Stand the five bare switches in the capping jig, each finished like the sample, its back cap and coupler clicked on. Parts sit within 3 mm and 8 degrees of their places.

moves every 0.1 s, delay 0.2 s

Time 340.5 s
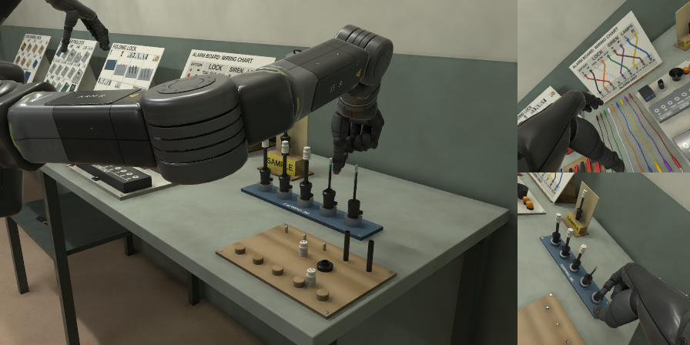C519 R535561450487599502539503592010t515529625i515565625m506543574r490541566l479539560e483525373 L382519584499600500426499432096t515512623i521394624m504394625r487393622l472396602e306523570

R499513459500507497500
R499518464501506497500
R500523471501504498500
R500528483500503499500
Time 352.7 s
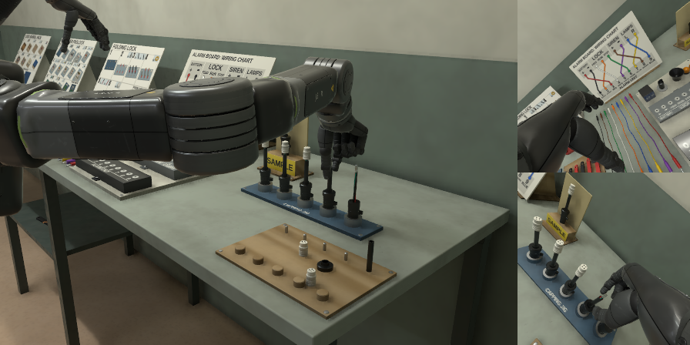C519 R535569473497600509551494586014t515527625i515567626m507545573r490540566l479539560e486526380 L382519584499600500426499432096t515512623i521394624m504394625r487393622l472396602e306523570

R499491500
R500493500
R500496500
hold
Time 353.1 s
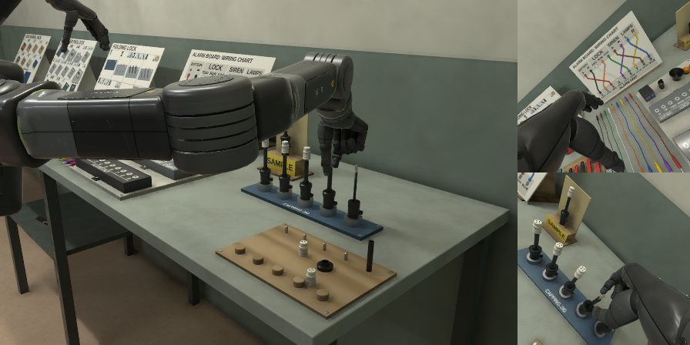C519 R535567473497600509551494586014t515527625i515567626m507544574r490540566l479539560e486525380 L382519584499600500426499432096t515512623i521394624m504394625r487393622l472396602e306523570

hold
R499489500
R498480498500499500500
R495477487499496499500
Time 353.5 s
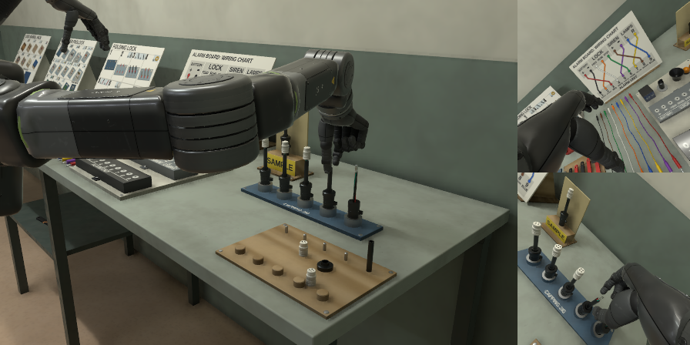C519 R535566473497600509551494586014t515527625i515567626m507544574r490540566l479539560e486525380 L382519584499600500426499432096t515512623i521394624m504394625r487393622l472396602e306523570

R492481473498492497500
R490489462497489496500
R488497456497488495500
R488504455498489496500
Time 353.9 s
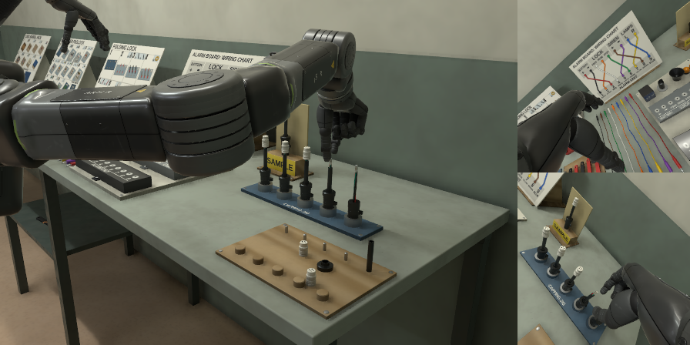C519 R533558466499600507545494589014t515527625i515567626m507544574r490540566l479539560e485524376 L382519584499600500426499432096t515512623i521394624m504394625r487393622l472396602e306523570

R488509457498490497500
R488511458497490497500
R488512457497491497500
R488511457498491497500
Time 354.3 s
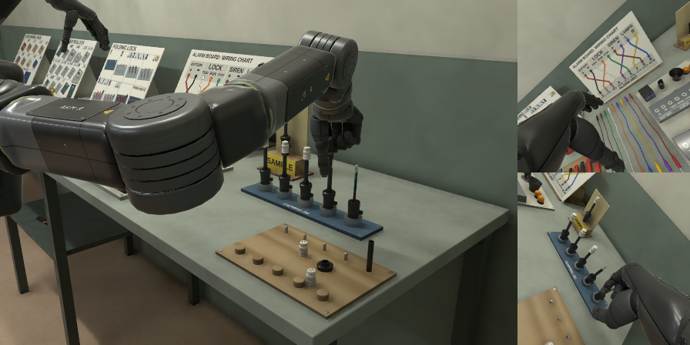C519 R529561448504600504530495595014t515527625i515567626m507544574r490540566l479539560e477528363 L382519584499600500426499432096t515512623i521394624m504394625r487393622l472396602e306523570

R487511456498491497500e476514475
R488510458498491497500 Le500500500
R489511459497491497500e476513480
R489510459498490496500 Le498498499
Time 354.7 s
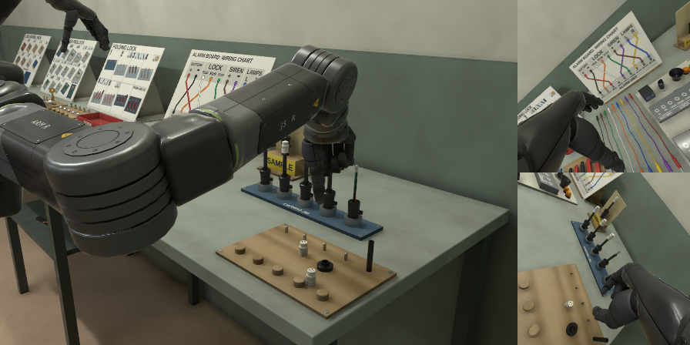C519 R524566430509600502517497598014t515527625i515567626m507544574r490540566l479539560e467533352 L382519584499600500426500432096t515512623i521394624m504394625r487393622l472396602e306523570

R489513460498491497500e476513483
R492520470498493498500
R495533480498496499500
R499535492
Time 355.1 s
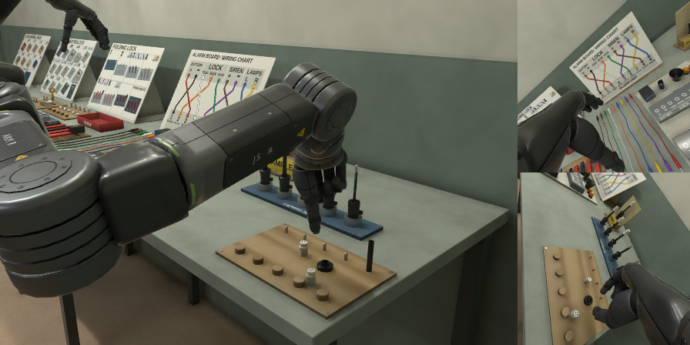C519 R520571413514599501504499600014t515527625i515567626m507544574r490540566l479539560e457538344 L382519583499600500426500432096t515512623i521394624m504394625r487393622l472396602e306523570

R500533497
R500525500e500502499
R500517500
R500508500
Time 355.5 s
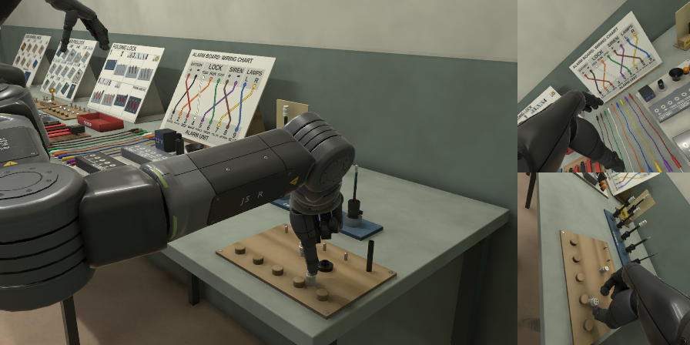C519 R519585410514599500502500600014t515527625i515567626m507544574r490540566l479539560e452539342 L382519584499600500426500432096t515512623i521394624m504394625r487393622l472396602e306523570

hold
hold
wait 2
R500499501
hold
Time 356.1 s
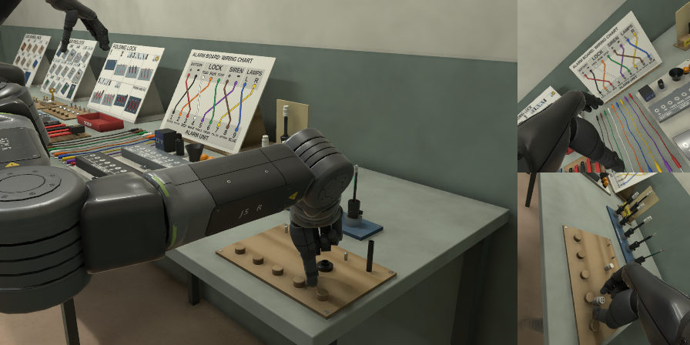C519 R519588410515599500502500600014t515527625i515567626m507544574r490540566l479539560e452540341 L382519584499600500426500432096t515512623i521394624m504394625r487393622l472396602e306523570

R500499501
R500499501
hold
hold
R499499499
R499499498
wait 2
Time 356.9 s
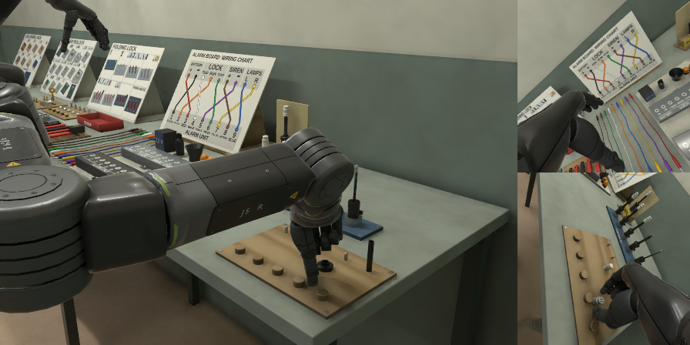C519 R519588410514599500502500600014t515527625i515567626m507544574r490540566l479539560e452540342 L382519584499600500426500432096t515512623i521394624m504394625r487393622l472396602e306523570

R499499500
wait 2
Rt500506500i500494500
hold
Rt500506500i501494500
Rt500505500i501494500
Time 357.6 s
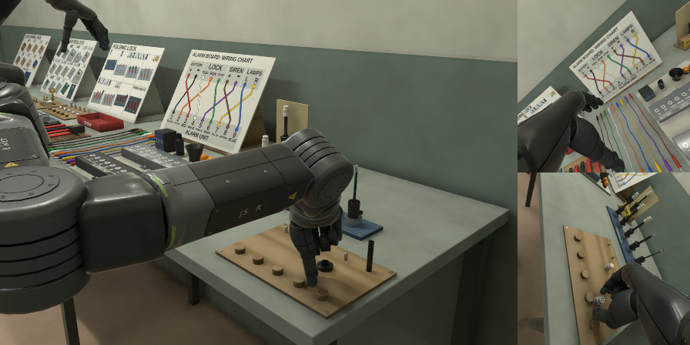C519 R519588410514599500502500600012t515528625i515566626m507544574r490540566l479539560e452540341 L382519584499600500426500432096t515512623i521394624m504394625r487393622l472396602e306523570

Rt500505500i501494500
Rt500502499i500497499
Rt501506497i501493497m500500499r500500499l500500499
Rt501511496i502490496m500500497r500500497l501500497
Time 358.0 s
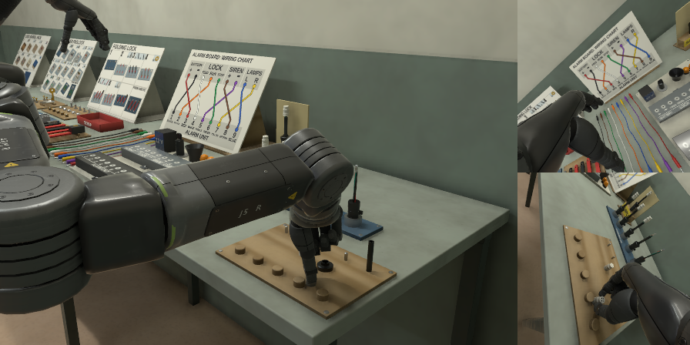C519 R519588410514599500502500600003t515534625i516560626m507544574r490540566l479539560e452540341 L382519584499600500426500432096t515512623i521394624m504394625r487393622l472396602e306523570

hold
Ri501491497m500500497r500500497l501501497
Rm500500497r500500497l501500497
Rm500500497l500500498
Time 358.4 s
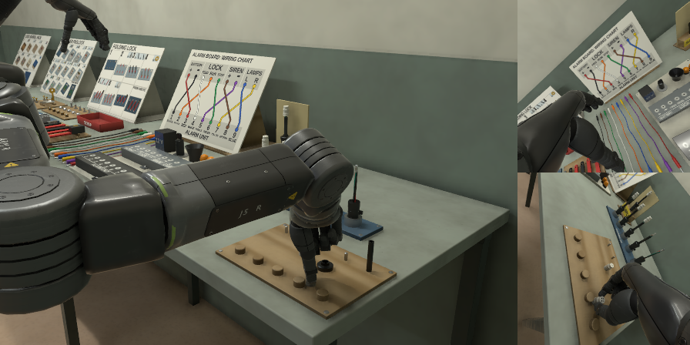C519 R519588410514599500502500600002t515534624i517559625m507544571r490540563l479539557e452540341 L382519584499600500426500432096t515512623i521394624m504394625r487393622l472396602e306523570

Rm500500497r500500497l500500498
R500498500
R499490500m500500497r500501497l500501498
R499479500
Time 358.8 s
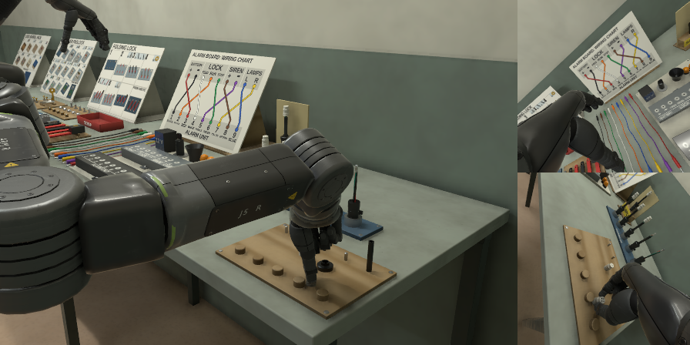C519 R519588410514599500502500600002t515534624i516559625m507544568r490540560l479539554e452540341 L382519584499600500426500432096t515512623i521394624m504394625r487393622l472396602e306523570

R499467500
R500459503m500500497r499501499l500501499
R502459512500503500500
R504466522500506500500
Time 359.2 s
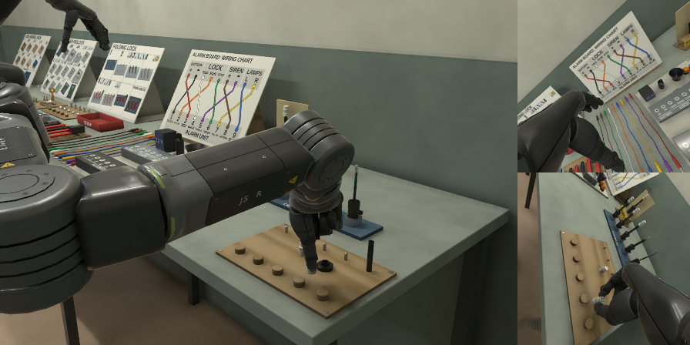C519 R519581409515599500502500600002t515534624i516559625m507544565r491541557l479540552e452539341 L382519584499600500426500432096t515512623i521394624m504394625r487393622l472396602e306523570

R506474533500509501500m500501499r500501499l500501499
R508479540500511500500
R509482544500512500500
R510483543500512500500
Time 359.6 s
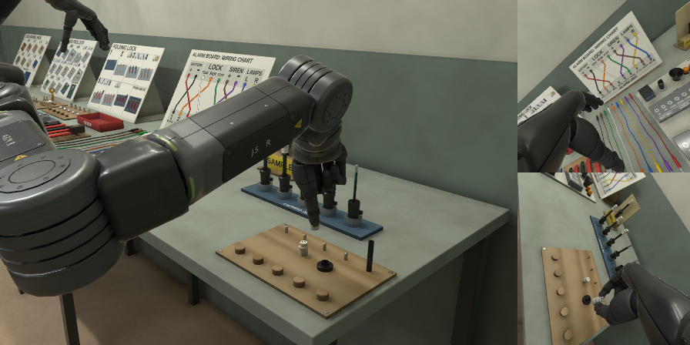C519 R521567417514599499510500600002t515534624i516559625m507544563r490542557l478541551e458537345 L382519584499600500426500432096t515512623i521394624m504394625r487393622l472396602e306523570

R510482543500513500500
R509482542500513499500
R509483542500512499500e524486528
R509484542500512499500
